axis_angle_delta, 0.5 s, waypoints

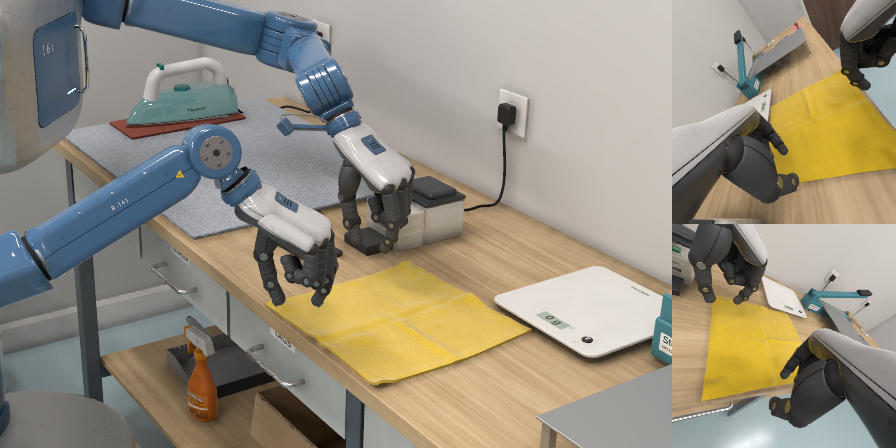R 718 -333 79, 2 1 -100, 99 15 2, 22, tips 21 36 176, 22 97 178, 9 62 106, -14 57 93, -30 56 85. L 793 -107 87, 1 0 -100, -90 44 0, 23, tips 21 -35 177, 22 -96 178, 9 -62 105, -14 -57 94, -30 -56 84. Camera 1087 -1848 861, -19 90 -39, 98 21 2

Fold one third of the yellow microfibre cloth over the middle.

right position: 8.7 -6.5 -0.7; rotation: -0.04 -0.04 -1.00 37.1; thumb: -0.1 0.0 0.0; index: -0.1 0.0 0.0; middle: 0.0 0.0 0.0; ring: 0.0 0.0 0.0; little: 0.1 0.0 -0.1
left position: -7.6 -9.1 -1.0; rotation: -0.01 0.03 -1.00 12.7; gripper: 2.2; thumb: 0.0 0.0 0.0; index: 0.0 0.0 0.0; middle: 0.0 -0.1 0.0; ring: 0.0 0.0 0.0; little: 0.0 0.0 0.0
